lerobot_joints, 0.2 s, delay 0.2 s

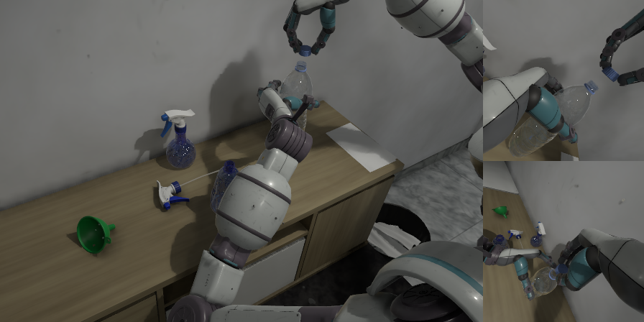R joints 129 38 -59 98 -95 88 -161, 763 -74 375, 0 0 -100, 76 64 0, 23, tips 22 36 153, 33 79 154, 9 80 154. L joints 77 29 -39 123 22 -59 112, 764 -64 227, 33 -91 -26, -94 -34 0, 107, tips 21 5 154, 30 -120 156, 6 -124 155. Torso joints 305. Camera 30 639 889, 59 -44 -68, -54 -84 7
{"right_j1.pos": 128.9, "right_j2.pos": 37.6, "right_j3.pos": -59.2, "right_j4.pos": 97.6, "right_j5.pos": -95.3, "right_j6.pos": 87.8, "right_j7.pos": -160.6, "right_grip.pos": 20, "right_thumb_x.pos": 21.7, "right_thumb_y.pos": 35.7, "right_thumb_z.pos": 152.8, "right_index_x.pos": 33.2, "right_index_y.pos": 79.2, "right_index_z.pos": 154.2, "right_middle_x.pos": 9.1, "right_middle_y.pos": 79.7, "right_middle_z.pos": 153.8, "left_j1.pos": 77.2, "left_j2.pos": 28.7, "left_j3.pos": -39.4, "left_j4.pos": 123.5, "left_j5.pos": 21.7, "left_j6.pos": -58.5, "left_j7.pos": 112.5, "left_grip.pos": 90, "left_thumb_x.pos": 21.5, "left_thumb_y.pos": 4.7, "left_thumb_z.pos": 154.2, "left_index_x.pos": 29.6, "left_index_y.pos": -120.4, "left_index_z.pos": 155.9, "left_middle_x.pos": 5.8, "left_middle_y.pos": -124.0, "left_middle_z.pos": 154.7, "t1.pos": 305.4}

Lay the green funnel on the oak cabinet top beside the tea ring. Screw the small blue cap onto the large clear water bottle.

{"right_j1.pos": 128.9, "right_j2.pos": 37.6, "right_j3.pos": -59.2, "right_j4.pos": 97.6, "right_j5.pos": -95.3, "right_j6.pos": 87.7, "right_j7.pos": -160.6, "right_grip.pos": 7, "right_thumb_x.pos": 22.4, "right_thumb_y.pos": 44.9, "right_thumb_z.pos": 150.7, "right_index_x.pos": 32.2, "right_index_y.pos": 73.5, "right_index_z.pos": 152.6, "right_middle_x.pos": 8.6, "right_middle_y.pos": 75.9, "right_middle_z.pos": 152.1, "left_j1.pos": 77.1, "left_j2.pos": 28.7, "left_j3.pos": -39.3, "left_j4.pos": 123.5, "left_j5.pos": 21.6, "left_j6.pos": -58.6, "left_j7.pos": 112.5, "left_grip.pos": 88, "left_thumb_x.pos": 21.5, "left_thumb_y.pos": 3.3, "left_thumb_z.pos": 153.5, "left_index_x.pos": 29.7, "left_index_y.pos": -119.9, "left_index_z.pos": 154.9, "left_middle_x.pos": 5.8, "left_middle_y.pos": -120.5, "left_middle_z.pos": 154.8, "t1.pos": 305.4}
